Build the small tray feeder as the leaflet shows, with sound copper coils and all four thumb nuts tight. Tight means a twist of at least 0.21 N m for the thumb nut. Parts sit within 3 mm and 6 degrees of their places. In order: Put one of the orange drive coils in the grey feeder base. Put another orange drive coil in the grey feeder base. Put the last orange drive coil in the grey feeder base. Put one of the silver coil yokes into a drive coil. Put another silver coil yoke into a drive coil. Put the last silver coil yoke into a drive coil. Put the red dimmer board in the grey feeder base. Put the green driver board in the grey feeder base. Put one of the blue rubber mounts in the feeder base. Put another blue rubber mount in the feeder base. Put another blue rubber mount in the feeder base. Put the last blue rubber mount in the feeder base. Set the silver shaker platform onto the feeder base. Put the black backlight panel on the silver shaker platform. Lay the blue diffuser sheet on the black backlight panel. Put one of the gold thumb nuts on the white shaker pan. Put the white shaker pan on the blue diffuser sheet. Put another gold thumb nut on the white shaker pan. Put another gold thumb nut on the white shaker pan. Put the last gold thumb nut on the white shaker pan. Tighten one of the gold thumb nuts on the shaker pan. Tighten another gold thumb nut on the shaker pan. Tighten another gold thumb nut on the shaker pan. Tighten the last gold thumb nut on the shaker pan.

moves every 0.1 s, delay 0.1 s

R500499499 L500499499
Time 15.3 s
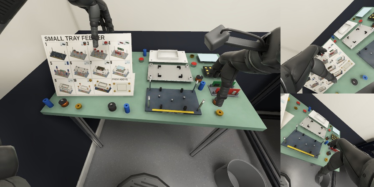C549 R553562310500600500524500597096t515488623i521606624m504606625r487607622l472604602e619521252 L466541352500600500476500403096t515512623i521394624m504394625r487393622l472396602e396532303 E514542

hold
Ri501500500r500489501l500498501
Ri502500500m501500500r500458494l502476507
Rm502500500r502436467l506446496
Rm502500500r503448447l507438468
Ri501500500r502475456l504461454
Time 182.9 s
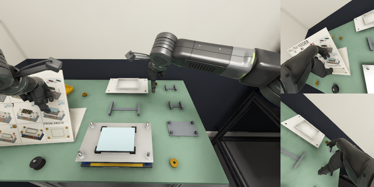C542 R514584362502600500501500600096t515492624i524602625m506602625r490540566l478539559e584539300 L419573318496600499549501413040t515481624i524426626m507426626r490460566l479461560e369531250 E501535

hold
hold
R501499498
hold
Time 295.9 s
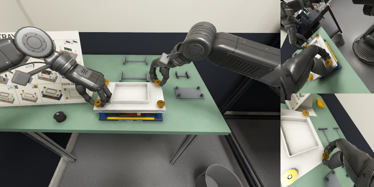C546 R518580344500600500456500590022t515529624i524566625m507566625r490543556l478542551e599542290 L461580316500600500403500526021t517471624i524436625m506434625r490457556l478458551e383542277 E501535

R500499499500557500500e463482517 L501499500500557500500e539501537
R500499499500558500500t500508498i499494498m499497499e455482518 L501499500499559500500t498492498i499506499m500504499
R500499500500558500500t500503500i500498500m500499500e450480516 L501499500500559501500t500497499i500502499m500502499
R500499499500553499500t501500500i500501500m500501500e451471510 L502499500500554500500t501500500i500499500m500499500e539494524
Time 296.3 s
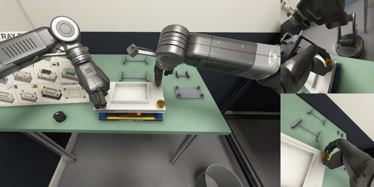C546 R518580344500600500534501594022t515528624i525566625m506566624r490543556l478542551e582535296 L461580316500600500452500588021t516471624i524436626m506434625r490457556l478458551e399542290 E501535

R501499499501517499500t501500500i500502500m501502500e483476499 L502499499500518500500t501502500i500499500
R501499499501474500500t501499500i500503500m500503500 L501499499500474501500t500502500i500498500m500498500
R502498499500448500500t501499500i500503500m500503500 L500499499500448501500t499503500i500498500m500498500e465501477
R502499498500441500500t500499499i500503500m500502500 L501499499500442500500i500497500m500497500
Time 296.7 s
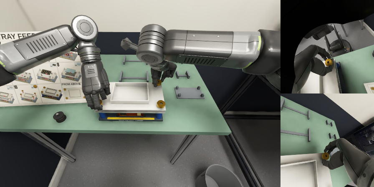C546 R518580344500600500549500587027t516526624i525567625m507568625r490543556l478542551e581529295 L461580316500600500466500594025t517473624i525434626m506432625r490457556l478458551e401541290 E501535

R501499499500441500500t500498500r500499502l500499501 L501498499500443499500m500498500e461498467
R501499499500443501500r500498503l500498503 L500499498500444499500i499497500m500499500r500501502l500501501
R501498499500446501500t499498500i499501500r500497504l501498505 L500499498501447499500t499501500r500500504l501503503
R501498499501449501500i499500500m500501501r500499506l500499504 L500499498501450500500r500501504l500502504e474494467
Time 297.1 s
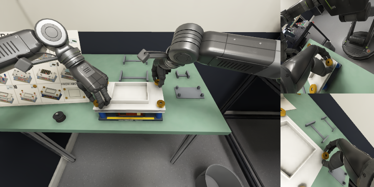C546 R518580344501600499470501595031t516524624i525570625m507570625r490542558l478541552e598535289 L461579316499600500408499540030t516475624i525431626m506429625r490457556l478458551e384540277 E501535

R500498500501451501500r500500504l500500502 L500498499500452500500t499501500r500502506l501502506
R501498500500453502500r500500504l500500502 L501499499500454499500t499501500r500502505
R501499500500454501500e488532512 L501500499501454499500r500501504l501500504
R501498500500454501500r500500502 L501499498501454500500r500500502l500500502
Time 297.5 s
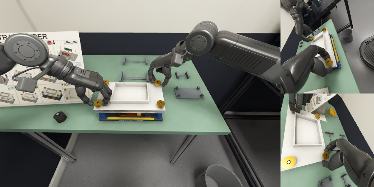C546 R518580344501600500411501546032t515523624i524570625m507571625r490541564l478540557e600547290 L461580316499600500407499464032t515476624i524429626m506430625r490460564l479461557e375537263 E501535

R501499500500454501500r500500502l501500502 L501498498500455500500r500500502e500483493
R500498500500454501500t500503500i500496500m500496500l501499502 L501498498500454500500t500497500i500505500m500504500l500500501
R500499499500454500500t500504500i500495500m500494500 L501498499500454500500t500496500i500506500m500505500
R500499499500454500500i500495500 L501498499501454500500t500496500i500506500e518485520
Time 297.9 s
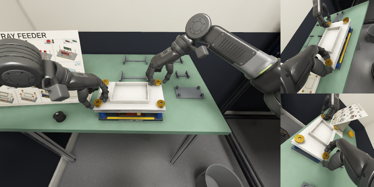C546 R518579344500600500400500491031t515524624i524570625m507570626r490540566l479540559e591551294 L461580315499600499441499420031t515476624i524430626m506430625r490460566l478461559e375531262 E501535

R500500499500466500500t500503501i500499500m500499500 L501499499501466500500t500496500i500501500m500499500
R501499499t500503501 L501499499501484500500m500499500e508498511
Rt500501500i500498500m500498499 L501499499500496500500t500498499i499504499m500502499
Rt500504498i499495499m500495498r500500499l500500499 Lt501494499i499506499m500505499r500500498l500500499
